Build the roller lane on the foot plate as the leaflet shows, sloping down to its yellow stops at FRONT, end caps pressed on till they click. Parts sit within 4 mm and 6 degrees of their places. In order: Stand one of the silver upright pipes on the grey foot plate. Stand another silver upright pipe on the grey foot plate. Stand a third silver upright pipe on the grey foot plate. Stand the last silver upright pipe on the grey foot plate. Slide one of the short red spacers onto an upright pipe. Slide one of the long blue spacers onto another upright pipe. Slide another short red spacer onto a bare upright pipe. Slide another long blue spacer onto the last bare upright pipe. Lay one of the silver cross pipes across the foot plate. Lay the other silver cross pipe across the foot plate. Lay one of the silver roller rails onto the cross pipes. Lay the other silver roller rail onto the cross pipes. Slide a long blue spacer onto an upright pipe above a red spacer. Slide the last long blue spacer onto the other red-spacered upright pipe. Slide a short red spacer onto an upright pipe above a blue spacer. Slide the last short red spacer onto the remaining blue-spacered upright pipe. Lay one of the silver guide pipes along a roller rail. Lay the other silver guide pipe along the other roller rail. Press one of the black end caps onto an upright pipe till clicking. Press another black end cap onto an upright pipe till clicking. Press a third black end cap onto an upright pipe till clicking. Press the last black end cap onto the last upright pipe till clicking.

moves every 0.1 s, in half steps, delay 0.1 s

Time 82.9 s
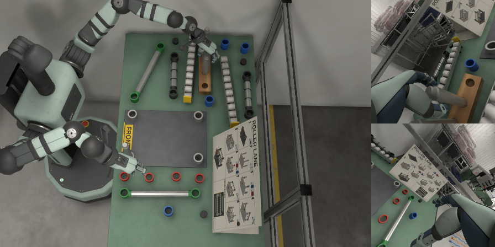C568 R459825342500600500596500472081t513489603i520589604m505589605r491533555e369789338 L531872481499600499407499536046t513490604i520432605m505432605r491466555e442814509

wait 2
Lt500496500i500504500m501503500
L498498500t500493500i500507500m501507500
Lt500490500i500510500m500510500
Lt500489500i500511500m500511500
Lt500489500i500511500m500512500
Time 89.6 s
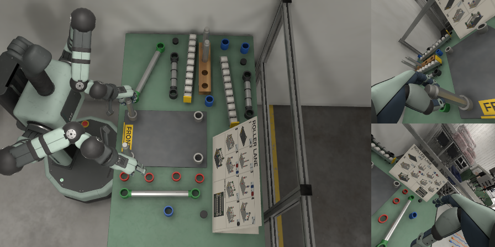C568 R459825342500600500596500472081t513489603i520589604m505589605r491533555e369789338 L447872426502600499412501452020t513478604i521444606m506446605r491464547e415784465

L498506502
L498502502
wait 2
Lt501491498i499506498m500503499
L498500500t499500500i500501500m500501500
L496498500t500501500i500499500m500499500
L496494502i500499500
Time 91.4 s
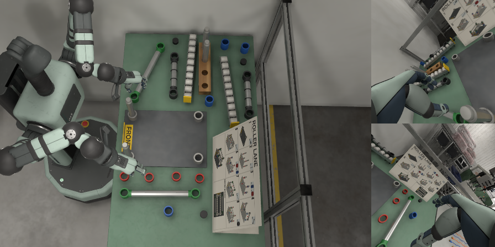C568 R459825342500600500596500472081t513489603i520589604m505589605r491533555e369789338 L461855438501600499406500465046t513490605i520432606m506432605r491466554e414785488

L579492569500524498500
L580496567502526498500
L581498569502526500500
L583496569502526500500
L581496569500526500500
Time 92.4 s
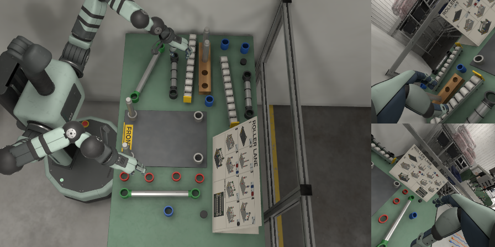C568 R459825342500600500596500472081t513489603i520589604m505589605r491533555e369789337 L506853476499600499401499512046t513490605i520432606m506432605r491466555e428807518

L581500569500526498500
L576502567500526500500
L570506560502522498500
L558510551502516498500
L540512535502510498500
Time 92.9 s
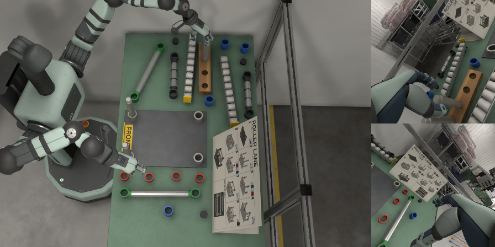C568 R459825342500600500596500472081t513489603i520589604m505589605r491533555e369789338 L527855495499600500406499534046t513490605i520432606m506432605r491466555e438811512

L522512519
L507508507
hold
L496498498
hold
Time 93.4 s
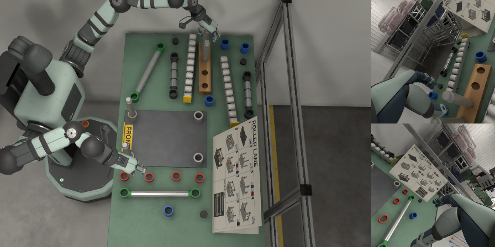C568 R459825342500600500596500472081t513489603i520589604m505589605r491533555e369789338 L531858499500600500407500536046t513490605i520432606m506432605r491466555e441813510

hold
hold
L496498496
L495496495
hold
L498498498
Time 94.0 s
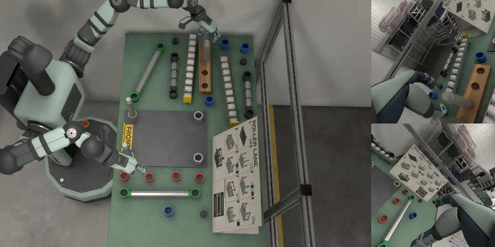C568 R459825342500600500596500472081t513489603i520589604m505589605r491533555e369789338 L531857498500600500407500536046t513490605i520432606m506432605r491466555e440813510

hold
hold
L498502498
L498510498
L498520498
L500528498
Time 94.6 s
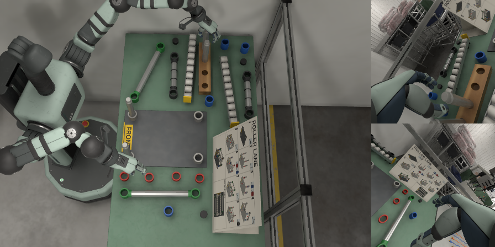C568 R459825342500600500596500472081t513489603i520589604m505589605r491533555e369789338 L532859498500600500407500536046t513490605i520432606m506432605r491466555e441814511

L498538498498500500500
L498544500
L498540500
L496534500
L496522498
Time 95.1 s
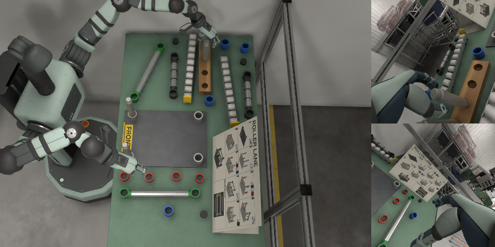C568 R459825342500600500596500472081t513489603i520589604m505589605r491533555e369789338 L532870498500600499407500536046t513490605i520432606m506432605r491466555e441819515

L496514498
hold
hold
hold
Lt500496500i500503500m500504500
Lt500493500i500507500m500507500
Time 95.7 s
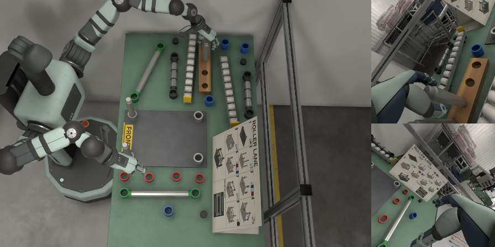C568 R459825342500600500596500472081t513489603i520589604m505589605r491533555e369789338 L532873498500600499407500536046t513490605i520432606m506432605r491466555e441820516

Lt500490500i500510500m500510500
Lt500489500i500511500m500511500
Lt500489500i500511500m500511500
Lt500489500m500511500
Lt500498499i499503499m500501499
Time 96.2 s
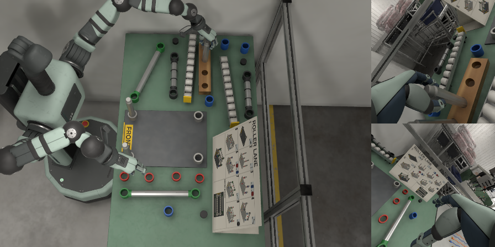C568 R459825342500600500596500472081t513489603i520589604m505589605r491533555e369789338 L532873498500600499407500536023t513480605i521444606m506445606r491466555e441819516

Lt501490497i499505498m499502498r500500499
Lt501483494i498508497m499505496r500500497
Lt502481494i499509497m499507497
L498492498t502481495i498511497m500509497
L496480498t502482495r500500498
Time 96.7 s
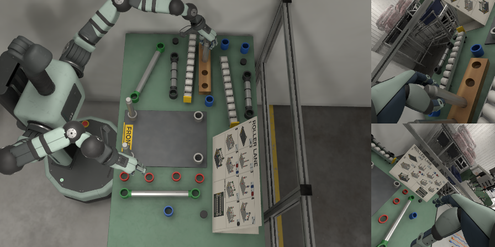C568 R459825342500600500596500472081t513489603i520589604m505589605r491533555e369789338 L532873498500600499407500536021t513478604i520444606m505445605r491466553e441819516

L496460498i498512497m500508497r500500498
L494440499r500500498
L492436483
L491448459r500499498
L490462433
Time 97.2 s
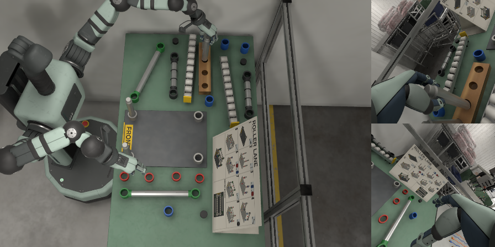C568 R459825343500600500596500472081t513489603i520589604m505589605r491533555e369789338 L531861496500600499407500536021t513478605i520444606m505446605r491466551e440813511

L489474409
L488482397r500499498
L483488393
L482492397
L482496399
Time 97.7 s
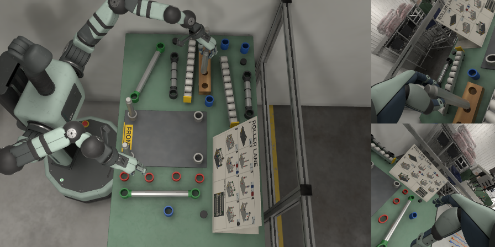C568 R459825342500600500596500472081t513489603i520589604m505589605r491533555e369789338 L529856471500600500407500536021t513478605i520444606m505446605r491464548e441808502

L484500397e518494451
L487500395e521498443
L488500397
L484500399
L483506405
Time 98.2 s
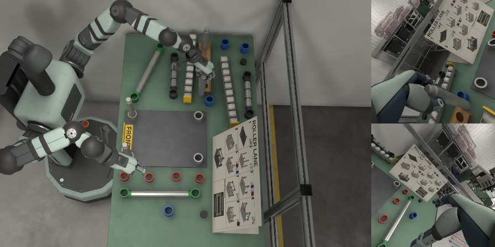C568 R459825342500600500596500472081t513489603i520589604m505589605r491533555e369789338 L526856445500600500407500536021t513478605i520444606m505446605r491464547e445806491

L486510415
L490516435
L493518461
L496514482
hold
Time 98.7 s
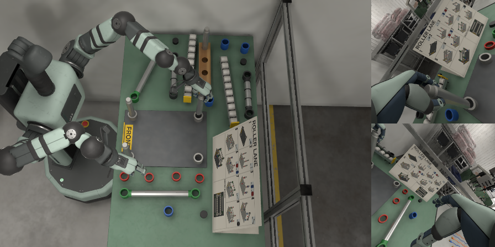C568 R459825342500600500596500472081t513489603i520589604m505589605r491533555e369789338 L523860425500600500407500536021t513478605i520444606m505446605r491464547e447807478

hold
hold
hold
hold
hold
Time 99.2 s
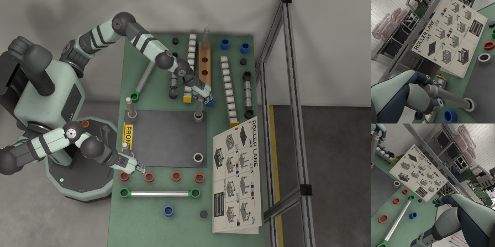C568 R459825342500600500596500472081t513489603i520589604m505589605r491533555e369789338 L523861424500600499407500536021t513478605i520444606m505446605r491464547e447807478

L498500504
hold
hold
hold
hold
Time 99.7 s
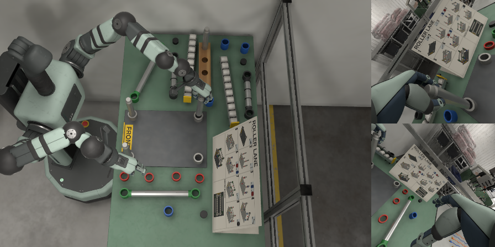C568 R459825342500600500596500472081t513489603i520589604m505589605r491533555e369789338 L523861425500600499407500536021t513478605i520444606m505446605r491464547e447807478

L496504498
L496508498
L498508498
L498508498
L496510500
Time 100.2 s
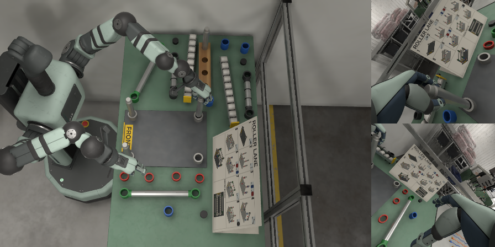C568 R459825342500600500596500472081t513489603i520589604m505589605r491533555e369789338 L523863424500600499407500536021t513478605i520444606m505446605r491464547e448807478

L496510502
L496508502
L496508502
L496510504498500498500
L496510504
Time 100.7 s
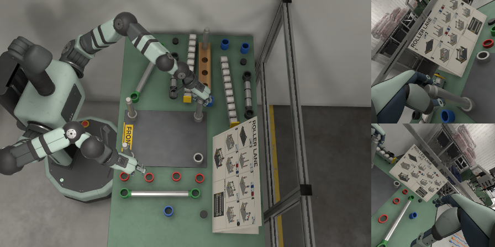C568 R459825342500600500596500472081t513489603i520589604m505589605r491533555e369789338 L523866424500600499407500536021t513478605i520444606m505446605r491464547e449808480

L496508502498500498500
L496508502498500500500
L496508502498500500500
L498508502
L498508502
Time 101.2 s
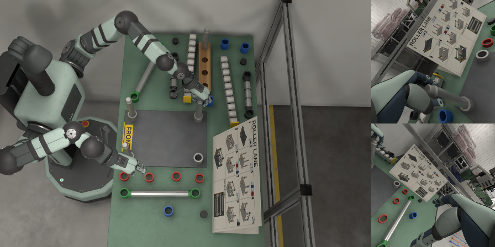C568 R459825342500600500596500472081t513489603i520589604m505589605r491533555e369789338 L523869425500600497407501536021t513478605i520444606m505446605r491464547e449809482

L498510500
L496510500
L496512500
L498510500
L498506500
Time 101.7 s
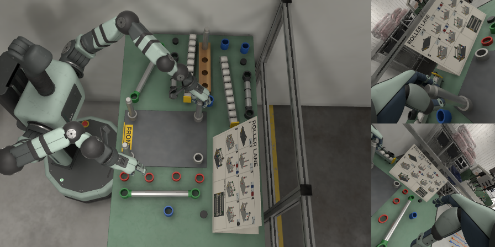C568 R459825342500600500596500472081t513489603i520589604m505589605r491533555e369789338 L523872425500600497407501536021t513478605i520444606m505446605r491464547e450811482

L498502500
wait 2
Li498512496m500507498r500499499
Lt501491498i499506498m500503499
L498500502t500499500i500500501m500501500r500501500
Lt500501500i500499500m500499500r500501501
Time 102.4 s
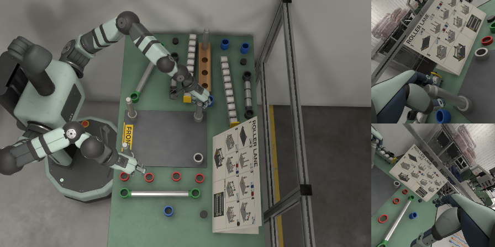C568 R459825342500600500596500472081t513489603i520589604m505589605r491533555e369789338 L523872425501600497407501536023t512480605i520443607m505445605r491464547e450811482

L498498502i500499500
L498490500t500501500m500499500
L498480500i500499500m500498500
L496462500t500504500i500495500m500495500
L494440503t500507500i500492500m500492500r500501503
L498432518500498500500t500509500i500490499m500489500r500501504e488484499
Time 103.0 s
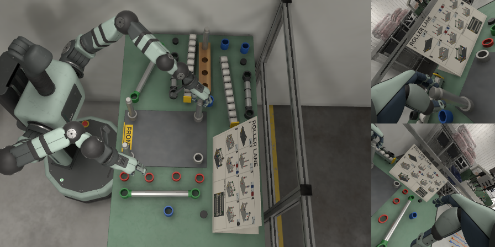C568 R459825342500600500596500472081t513489603i520589604m505589605r491533555e369789338 L523865425501600497407501536032t512484605i520439606m505440605r491465548e448808481

L501444544500494500500r500501505
L507462574500488500500r500501505
L509474596500484500500
L511480607500482500500
L509488608502482500500r500500501
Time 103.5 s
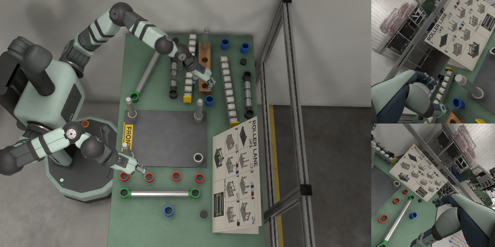C568 R459825342500600500596500472081t513489603i520589604m505589605r491533555e369789338 L525855445501600497403501525046t512490605i520432605m505432605r491466555e443805491

L509492606502482500500
L510494604502480502500
L511494605502480502500
L511494607500480500500t500499500
L511494609500482500500
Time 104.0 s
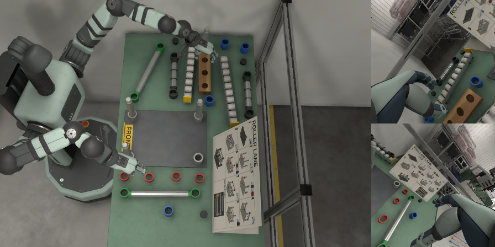C568 R459825342500600500596500472081t513489603i520589604m505589605r491533555e369789338 L528853474500600498400501508046t512490605i520432605m505432605r491466555e440806502

L509498612502482500500
L509500612502480500500e503518524
L509500612502480500500
L508506604502482502500
L507510594502486500500
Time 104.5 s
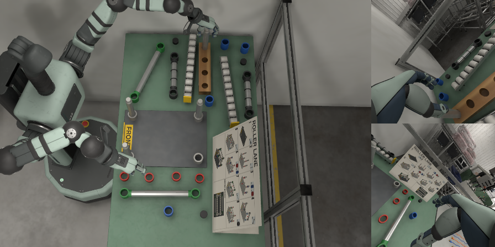C568 R459825342500600500596500472081t513489603i520589604m505589605r491533555e369789338 L531854504500600499401500490046t512490605i520432605m505432605r491466555e439810508

L505514574500490500500
L501518546500494500500
L500514520
hold
L496498500
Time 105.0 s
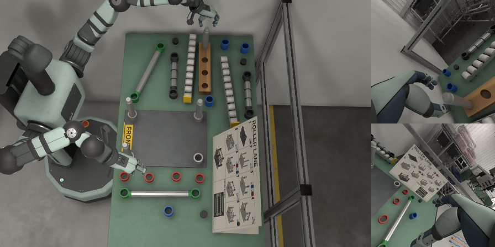C568 R459825343500600500596500472081t513489603i520589604m505589605r491533555e369789338 L532858516500600499401500485046t512490605i520432605m505432605r491466555e440813511

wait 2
L498498498
hold
L498504496
L496510496
L496518498
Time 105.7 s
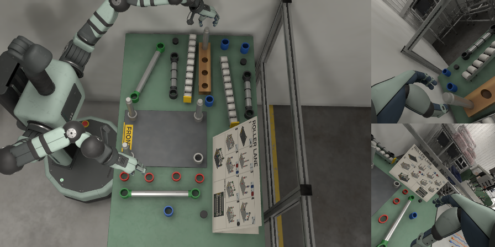C568 R459825342500600500596500472081t513489603i520589604m505589605r491533555e369789338 L532858516500600499401500485046t512490605i520432605m505432605r491466555e440813511

L496526498500498500500
L498538498
L500544498
L500542498502500498500
L498534498
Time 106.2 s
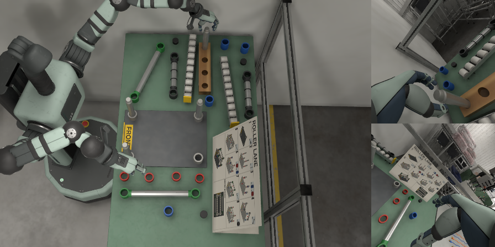C568 R459825342500600500596500472081t513489603i520589604m505589605r491533555e369789338 L532868516500600500401500484046t512490605i520432605m505432605r491466555e440817515

L496520498
L496510498
L498504498
hold
hold
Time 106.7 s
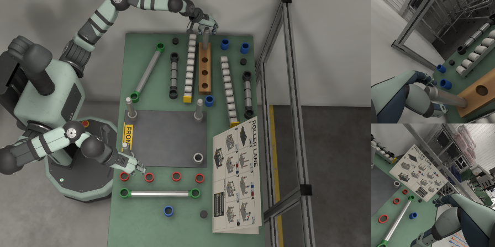C568 R459825342500600500596500472081t513489603i520589604m505589605r491533555e369789338 L532873516500600500401500484046t512490605i520432605m505432605r491466555e439818517

hold
hold
L496496498
L496496496
L496496496
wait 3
Lt500497500i500504500m500504500
Lt500493500i500507500m500507500
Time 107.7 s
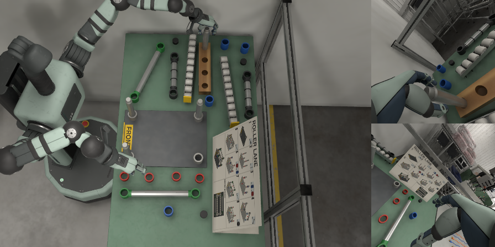C568 R459825342500600500596500472081t513489603i520589604m505589605r491533555e369789338 L532872515500600500401500484045t512490605i520432605m505432605r491466555e439818517

Lt500490500i500510500m500510500
Lt500489500i500511500m500511500
Lt500488500i500511500m500511500
Lt500488500i500511500m500511500
Lt501495498i499501499m500502498
